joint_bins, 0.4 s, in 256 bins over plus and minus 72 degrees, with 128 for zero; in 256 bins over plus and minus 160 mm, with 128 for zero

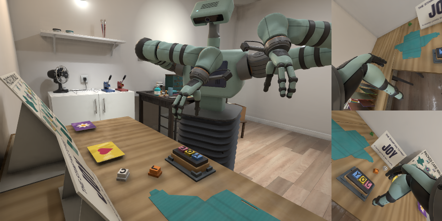R joints 107 20 -82 90 104 -119 153, 504 68 152, 0 -1 -100, 93 -37 0, 68, tips 12 -1 104, 18 79 105, 3 80 105. L joints 73 90 -42 135 112 -119 128, 440 292 241, 0 0 -100, -90 -43 0, 81, tips 13 10 103, 18 -89 104, 3 -90 105. Torso joints 204. Base. Camera 992 272 290, -84 -49 -24, -51 86 3

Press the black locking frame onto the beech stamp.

done
